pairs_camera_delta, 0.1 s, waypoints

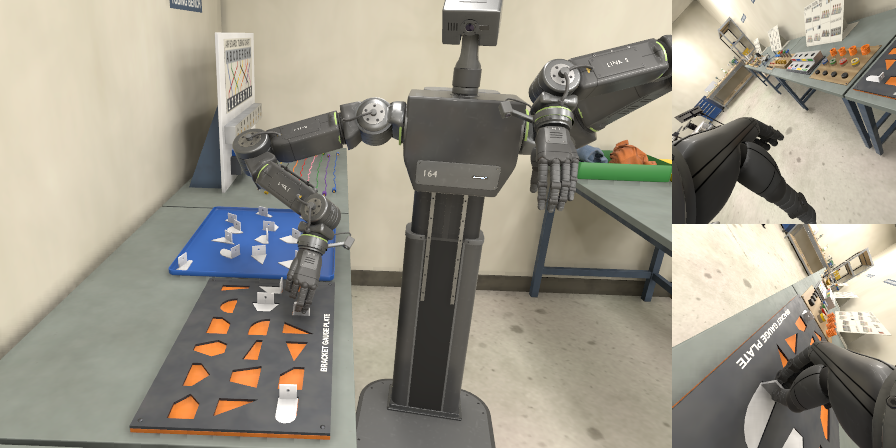R -72 172 1063, -28 89 36, -2 37 -93, 0, tips 12 33 104, 20 44 106, 5 45 105, -9 36 47, -18 35 43. L 348 -49 868, -4 93 35, 18 -34 92, 81, tips 13 10 103, 18 -89 104, 3 -90 105, -11 -90 102, -24 -88 86. Base. Camera 571, 4 -94 -35

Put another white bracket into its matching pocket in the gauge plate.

R: position x=+0 y=+0 z=+0 rotation rx=+0.4 ry=+0.0 rz=+0.2 grip=+2 thumb thumb_x=+0 thumb_y=-2 thumb_z=+0 index index_x=+0 index_y=+1 index_z=+0 middle middle_x=+0 middle_y=+2 middle_z=+0 ring ring_x=+0 ring_y=+0 ring_z=+0 little little_x=+0 little_y=+0 little_z=+0 | L: position x=-1 y=-1 z=+1 rotation rx=-0.1 ry=+0.0 rz=+0.0 | base forward=+0 left=+0 turn_left=+0.0
